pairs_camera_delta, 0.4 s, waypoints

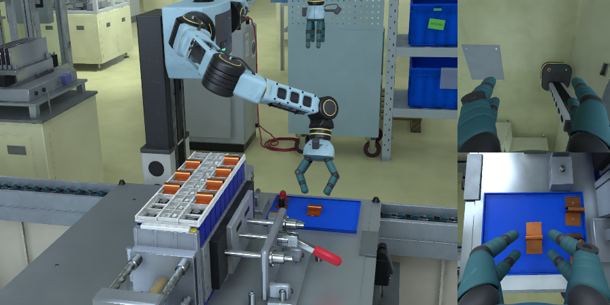R 236 99 1734, -9 99 -12, -97 -6 25, 44, tips 18 -30 131, 19 30 131, -19 30 131, -19 -30 131. L 318 -407 2347, 3 94 33, -25 33 -91, 112, tips 19 66 131, 19 -66 131, -19 -66 131, -19 66 131. Base. Camera 734, -3 -94 -33

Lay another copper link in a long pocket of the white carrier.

R: position x=+1 y=+11 z=+4 rotation rx=+0.1 ry=+0.0 rz=-0.3 grip=+1 thumb thumb_x=+0 thumb_y=+0 thumb_z=+1 index index_x=+0 index_y=+1 index_z=+0 middle middle_x=+0 middle_y=+0 middle_z=+0 ring ring_x=+0 ring_y=+0 ring_z=+0 | L: position x=+0 y=+0 z=+0 | base forward=+0 left=+0 turn_left=+0.1
